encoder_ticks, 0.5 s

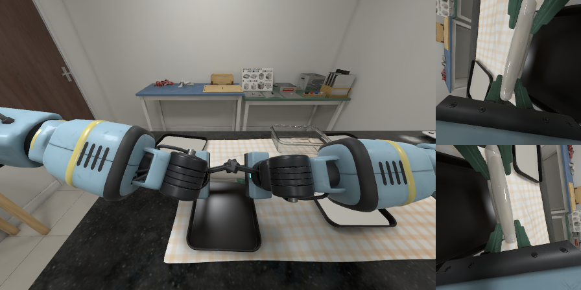R joints 127 38 -100 125 -134 65 3, 537 -73 59, 67 28 -69, 72 1 70, 26. L joints 137 22 -109 120 52 -73 15, 535 37 64, 70 -11 -71, -71 1 -70, 26. Torso joints 381. Base. Head 0 35. Camera 212 0 400, 82 0 -57, 0 -100 0
3490,2477,905,3467,527,2792,2081,26,3612,2303,805,3409,2641,1218,2221,26,381,0,0,2048,2049,2447

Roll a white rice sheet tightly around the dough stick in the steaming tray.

3491,2480,870,3518,446,2810,2141,25,3608,2290,780,3460,2572,1178,2295,25,379,0,0,2048,2050,2447
